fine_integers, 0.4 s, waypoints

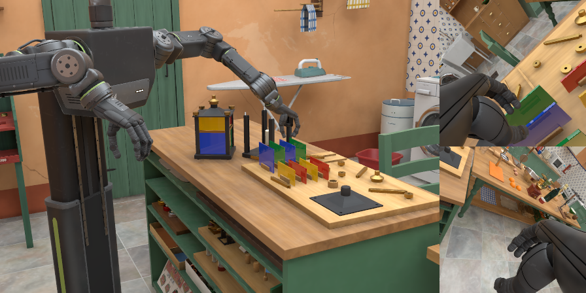R 416 -343 301, 0 0 -100, 94 34 0, 40, tips 13 13 104, 18 66 105, 3 66 106, -10 66 102, -23 68 92. L 398 530 139, 0 0 -100, -64 -77 0, 24, tips 13 -21 105, 20 -57 105, 5 -58 105, -9 -33 56, -18 -32 50. Base. Camera 1060 -1078 572, -49 83 -26, 86 50 -3
41604,-34260,30149,17993,25747,-14,4022,1259,1303,10417,1765,6571,10539,338,6598,10578,-1044,6615,10231,-2320,6780,9190,39801,53031,13900,29547,-10620,-34,2415,1271,-2070,10452,1981,-5722,10515,532,-5767,10489,-856,-3338,5567,-1804,-3232,5046,0,0,0

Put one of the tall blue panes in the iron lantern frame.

41621,-34243,30138,17994,25750,-20,3959,1272,1304,10409,1762,6590,10526,339,6592,10582,-1048,6678,10224,-2303,6749,9191,39647,52609,10004,29632,-10360,-49,1628,1278,-2695,10356,1981,-5422,10515,532,-5468,10489,-863,-3341,5579,-1780,-3233,5050,-13,-1,5
